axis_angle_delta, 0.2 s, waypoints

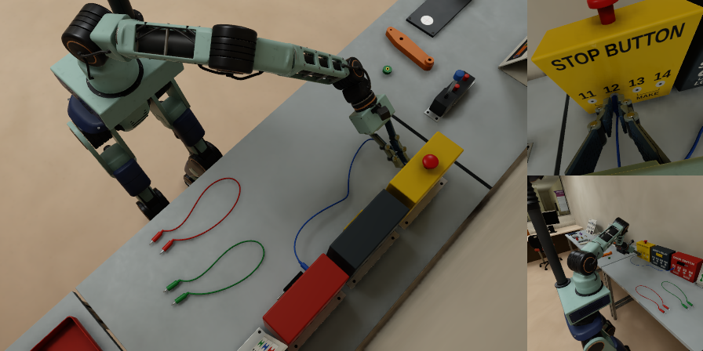R 701 386 72, 79 -2 -61, -3 -100 1, 12. Base. Camera 823 -237 1174, -30 28 -91, 73 68 -3

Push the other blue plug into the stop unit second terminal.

position: 1.2 -0.2 0.1; rotation: 0.06 -0.99 0.10 0.8; gripper: 0.0
base: 0.0 0.0 0.0
